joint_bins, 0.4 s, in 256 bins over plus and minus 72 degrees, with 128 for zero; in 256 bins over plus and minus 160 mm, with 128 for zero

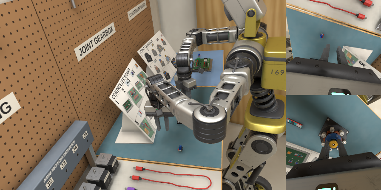R joints 88 -4 -91 98 -92 90 45, 302 106 113, 0 0 -100, -85 53 0, 26. L joints 84 90 -82 128 91 -91 -37, 310 360 132, 0 0 -100, 96 26 0, 24. Torso joints 441. Base. Camera -71 987 728, 50 -70 -50, -86 -49 -18

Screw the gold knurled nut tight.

128 128 128 128 128 128 128 83 128 128 128 128 128 128 128 55 128 128 128 128
